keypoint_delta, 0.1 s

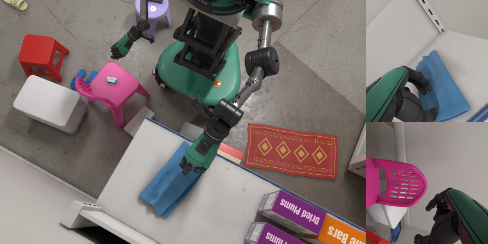R -333 1612 854, -77 61 17, -22 1 -98, 34, tips 15 13 125, 15 80 126, 7 43 74, -10 40 66, -21 39 60. L 46 1018 172, -7 99 -13, 61 14 78, 34, tips 15 -22 125, 24 -70 126, 6 -70 125, -10 -40 66, -21 -39 60. Camera 2189, 2 96 28, 100 -2 0

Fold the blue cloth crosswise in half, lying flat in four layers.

R500500500501500504499500496i500501500m500500500r500500500l500500500 L500498500513496511514506520t500500500r500499500l501500499
